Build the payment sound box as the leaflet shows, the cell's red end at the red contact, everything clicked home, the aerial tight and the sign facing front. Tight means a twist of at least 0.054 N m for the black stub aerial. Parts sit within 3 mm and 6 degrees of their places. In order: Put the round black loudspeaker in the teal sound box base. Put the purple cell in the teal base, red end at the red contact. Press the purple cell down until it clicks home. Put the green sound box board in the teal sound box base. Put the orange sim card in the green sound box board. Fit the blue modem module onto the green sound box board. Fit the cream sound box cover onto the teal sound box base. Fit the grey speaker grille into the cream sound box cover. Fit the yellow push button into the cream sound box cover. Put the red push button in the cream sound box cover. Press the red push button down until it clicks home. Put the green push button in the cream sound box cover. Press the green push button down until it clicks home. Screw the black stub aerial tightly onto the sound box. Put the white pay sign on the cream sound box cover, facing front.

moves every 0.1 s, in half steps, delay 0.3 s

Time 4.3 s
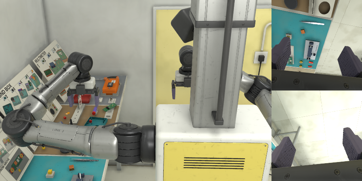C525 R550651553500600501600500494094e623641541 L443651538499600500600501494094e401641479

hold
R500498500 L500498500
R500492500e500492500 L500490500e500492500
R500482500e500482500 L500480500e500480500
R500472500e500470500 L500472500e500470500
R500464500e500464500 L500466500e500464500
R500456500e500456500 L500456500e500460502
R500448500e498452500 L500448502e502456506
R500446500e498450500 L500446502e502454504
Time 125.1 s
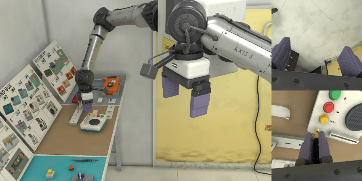C525 R433696611501600501530500405011e459592662 L526583405500600499454501589094e598573398

R506508500
R504508502
R502506502
hold
hold
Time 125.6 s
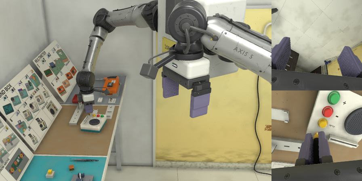C525 R435699611502600501530500405011e458593661 L526583405500600499454501589094e598573398

hold
R500502500500526500500
R498502500500564500500
R500504500500590500500
R500502500500596500500
R500502500500596500500
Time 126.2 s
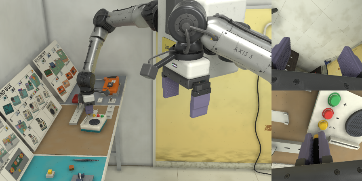C525 R435700611502600501518500402011e459594661 L526583405500600499454501589094e598573398

R500504500502596500500
R500504500500596500500
R500502500500596500500
R502502500500596500500
R502502500500596500500
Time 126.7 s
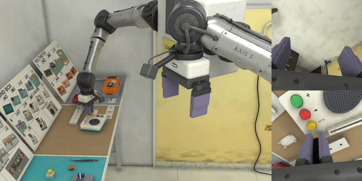C525 R435700611501600499432500427011e460595662 L526583405500600499454501589094e598573398

R502502500500596500500
R502504500500596500500
R502504500500596500500
R502502500500596500500
R502502500500596500500
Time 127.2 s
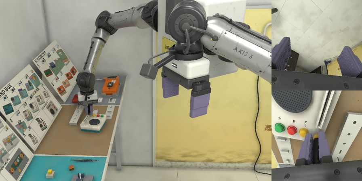C525 R435700611500600499400500504011e461597662 L526583405500600499454501589094e598573398

R502504500500596500500
R502504500500596500500
R502502500500596500500
R502502500500596500500
R502504500500596500500
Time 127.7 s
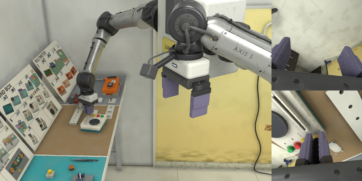C525 R435700611499600499431500572011e463598663 L526583405500600499454501589094e598573398

R502502498500596500500
R502502498500596500500
R502504498500596500500
R502504498500596500500
R502502498500596500500
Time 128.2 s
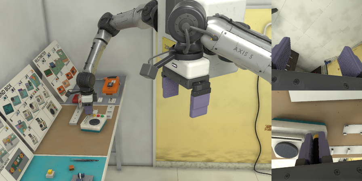C525 R435700611499600500518500598011e464599664 L526583405500600499454501589094e598573398

R502502498502596500500
R500502498502596500500
R500502498500596500500
R500502498500596500500
R500502498502596500500
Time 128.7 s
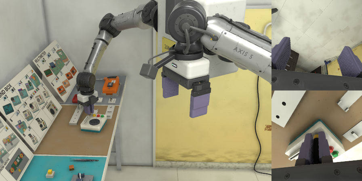C525 R435700611500600501586500551011e466601664 L526583405500600499454501589094e598573398

R500502498502596500500
R500502498500572500500
R500502500500536500500
hold
hold
